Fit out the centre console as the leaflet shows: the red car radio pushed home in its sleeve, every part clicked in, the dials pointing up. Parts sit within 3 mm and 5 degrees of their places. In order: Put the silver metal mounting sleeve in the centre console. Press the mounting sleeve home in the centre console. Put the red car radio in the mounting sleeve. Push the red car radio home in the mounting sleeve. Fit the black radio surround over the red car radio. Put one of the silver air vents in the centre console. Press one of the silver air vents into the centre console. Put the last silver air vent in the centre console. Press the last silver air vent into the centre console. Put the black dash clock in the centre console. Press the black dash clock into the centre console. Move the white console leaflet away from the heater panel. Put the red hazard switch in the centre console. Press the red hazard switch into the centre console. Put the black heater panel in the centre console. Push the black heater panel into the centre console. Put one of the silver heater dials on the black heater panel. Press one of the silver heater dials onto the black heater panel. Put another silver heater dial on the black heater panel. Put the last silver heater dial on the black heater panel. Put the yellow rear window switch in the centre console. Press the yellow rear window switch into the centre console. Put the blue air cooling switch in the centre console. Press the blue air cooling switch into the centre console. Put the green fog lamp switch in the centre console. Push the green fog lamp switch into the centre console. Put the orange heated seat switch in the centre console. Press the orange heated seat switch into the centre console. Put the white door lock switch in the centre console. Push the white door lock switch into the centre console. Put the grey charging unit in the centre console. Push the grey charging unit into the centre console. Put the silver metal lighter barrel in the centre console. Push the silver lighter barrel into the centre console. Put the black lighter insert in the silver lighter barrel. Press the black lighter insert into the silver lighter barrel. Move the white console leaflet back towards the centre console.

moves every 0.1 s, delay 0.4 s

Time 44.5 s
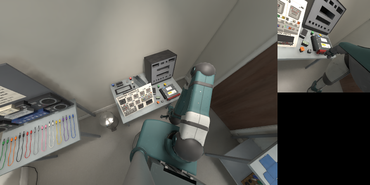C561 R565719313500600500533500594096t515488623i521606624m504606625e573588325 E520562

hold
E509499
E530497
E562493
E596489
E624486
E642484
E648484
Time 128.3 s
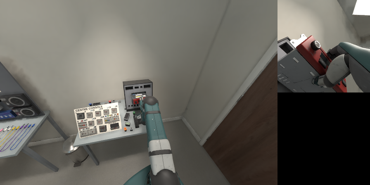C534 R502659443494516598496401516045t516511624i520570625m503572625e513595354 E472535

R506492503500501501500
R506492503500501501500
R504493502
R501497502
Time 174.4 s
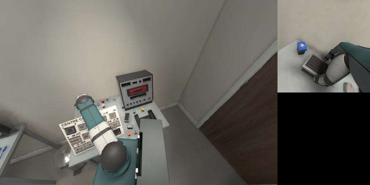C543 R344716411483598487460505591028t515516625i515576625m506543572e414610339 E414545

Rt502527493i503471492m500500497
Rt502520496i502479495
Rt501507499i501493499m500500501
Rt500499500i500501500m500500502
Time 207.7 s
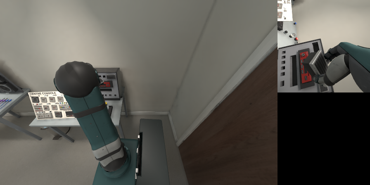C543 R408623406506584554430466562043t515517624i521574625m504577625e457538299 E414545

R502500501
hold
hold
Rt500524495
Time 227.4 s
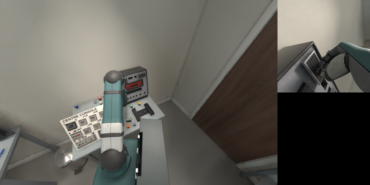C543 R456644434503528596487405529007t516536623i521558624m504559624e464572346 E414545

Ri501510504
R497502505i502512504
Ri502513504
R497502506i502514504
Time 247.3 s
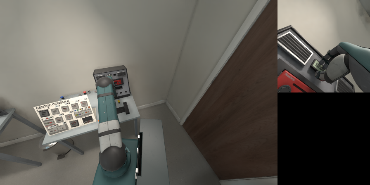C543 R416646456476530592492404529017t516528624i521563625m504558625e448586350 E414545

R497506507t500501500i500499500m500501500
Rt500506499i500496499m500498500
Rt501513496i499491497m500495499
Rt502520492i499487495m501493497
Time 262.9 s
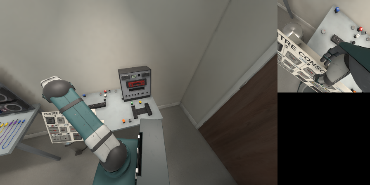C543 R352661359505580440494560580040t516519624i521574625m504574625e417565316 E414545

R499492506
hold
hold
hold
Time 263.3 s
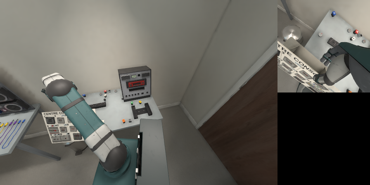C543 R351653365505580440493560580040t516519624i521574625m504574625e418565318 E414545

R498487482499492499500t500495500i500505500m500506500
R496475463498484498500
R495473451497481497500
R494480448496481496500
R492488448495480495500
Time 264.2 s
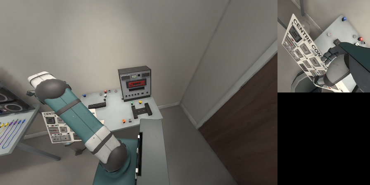C543 R350642347523577441477563574050t515514624i521579625m504580626e418559309 E414545

R510485461499481501500
R508490477500488502500
R504496493
hold
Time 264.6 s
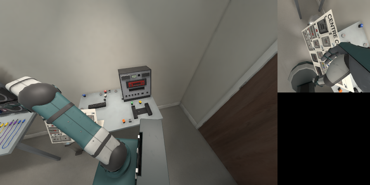C543 R349639325545571446462570561050t515514624i521579625m504580626e416556300 E414545

hold
hold
hold
B500500499
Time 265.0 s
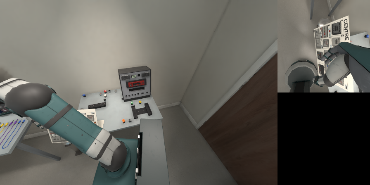C543 R351635314553572455450569552050t515514624i521579625m504580626e420551294 E414545

B500500494
B500500487
R500500500 B500500479
R500500501 B500500471
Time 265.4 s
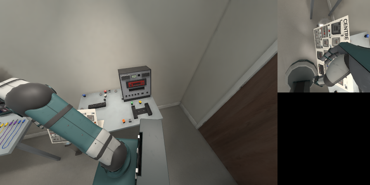C543 R352635314553572454451570552050t515514624i521579625m504580626e420551294 E414545

B500500465
B500500459
B500500452
R500500501 B500500446
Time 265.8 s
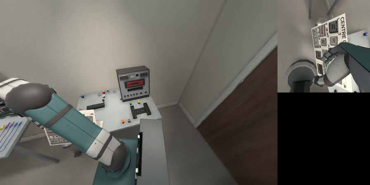C543 R352635314553572454451570552050t515514624i521579625m504580626e420551294 E414545

B500500441
B500500436
R501500500 B500500431
B500500426
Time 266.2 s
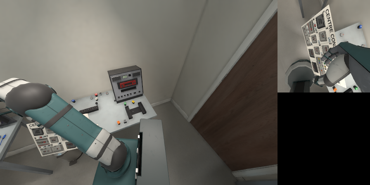C543 R352635315553572454451570552050t515514624i521579625m504580626e420551294 E414545

R500500501 B500500423
R500500501 B500500420
B500500417
B500500415
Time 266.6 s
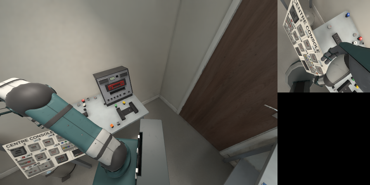C543 R352635315553572454451570552050t515514624i521579625m504580626e420551294 E414545

B500500415
B500500413
B500500413
B500500414
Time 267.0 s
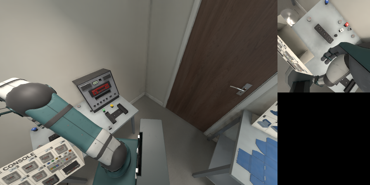C543 R352635315553572454451570552050t515514624i521579625m504580626e420551294 E414545

B500500414
B500500417
B500500419
B500500422
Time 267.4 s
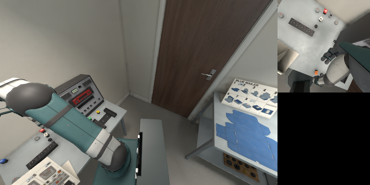C543 R352635315553572454451570552050t515514624i521579625m504580626e420551294 E414545

B500500425
B500500430
B500500434
B500500439
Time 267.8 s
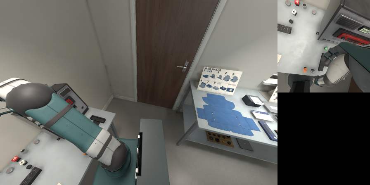C543 R352635315553572454451570552050t515514624i521579625m504580626e420551294 E414545

R500500499 B500500444
B500500450
R500500499500500500500 B500500456
B500500463
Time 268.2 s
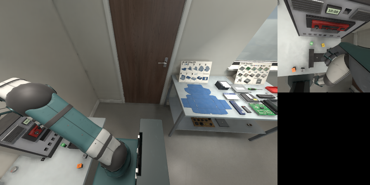C543 R352635315553572454451570552050t515514624i521579625m504580626e420551294 E414545

B500500470
R500500499 B500500477
B500500484
R499500498 B500500491
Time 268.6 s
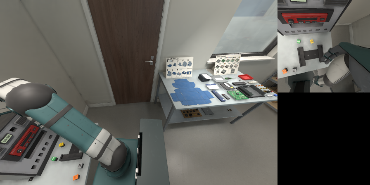C543 R352635315553572454451570552050t515514624i521579625m504580626e420551294 E414545

B503500493
B513500484
R499500501 B528499466
B542498450
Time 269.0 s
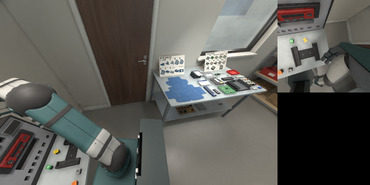C543 R352635315553571454451570552050t515514624i521579625m504580626e420551294 E414545

R497502503 B551497441
B553497439
B548497443
B538498455
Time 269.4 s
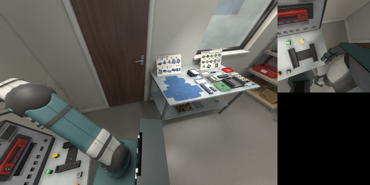C543 R351634314553572454451569552050t515514624i521579625m504580626e418551294 E413545

B523499474
hold
R502498497
hold
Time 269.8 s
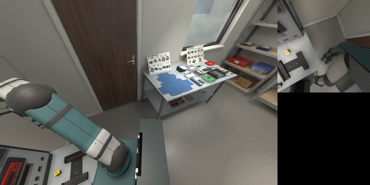C543 R352635315553571454451570552050t515514624i521579625m504580626e420551294 E414545

hold
hold
hold
hold
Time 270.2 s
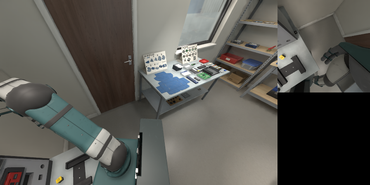C543 R351635315553571454451570552050t515514624i521579625m504580626e419551294 E414545

hold
hold
hold
E501500
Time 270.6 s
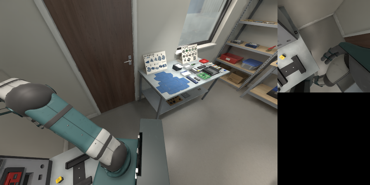C543 R351635314553572454451570552050t515514624i521579625m504580626e420551294 E414545

E510500
E529501
E557503
E587505
E615507
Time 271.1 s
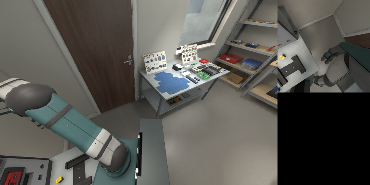C543 R352635315553572454451570552050t515514624i521579625m504580626e420551294 E414545

E638508
E655509
E666509
E669509
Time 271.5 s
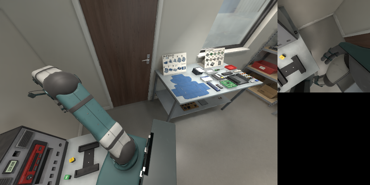C544 R377635348540572443466570563050t515514624i521579625m504580626e438551311 E428545

E665509
E654509
E636508
E613506
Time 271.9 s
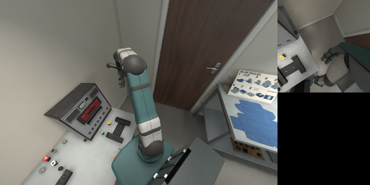C546 R474634396496572430511570571050t515514624i521579625m504580626e500550330 E466547

E583504
E552503
hold
hold
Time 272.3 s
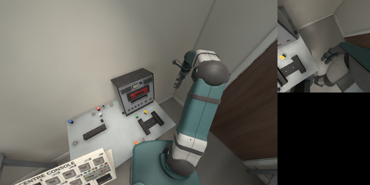C548 R579633376455572446552570550050t515514624i521579625m504580626e559549307 E503550

hold
hold
hold
hold
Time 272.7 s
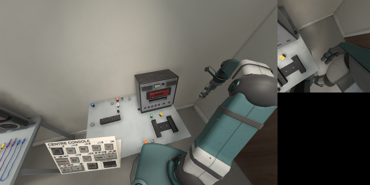C549 R610633353444572458562570537050t515514624i521579625m504580626e575549291 E516550

R476507496498493502500
R452514492496485504500
R440516491496481504500
R440516491496480504500
R440516491497478504500
R440516492498477503500
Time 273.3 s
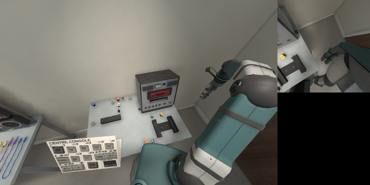C549 R607634351444570456560571538050t515514624i521579625m504580626e574549290 E516550

R440516492499476503500
R441516492500474503500
R443515494501473503500
R445515495502473502500
